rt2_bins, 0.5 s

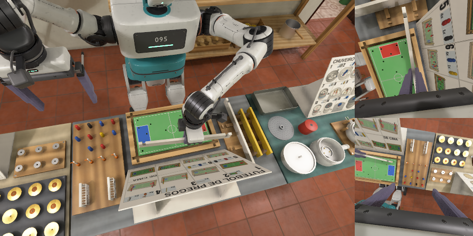R 404 -314 292, 0 0 -100, 0 -100 0, 128. L 505 33 75, 0 0 -100, 100 -9 0, 9. Base. Camera 732 -116 747, -43 18 -89, 23 97 8

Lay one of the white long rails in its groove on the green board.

0 128 128 128 128 128 128 0 136 102 105 127 128 143 255 128 128 128
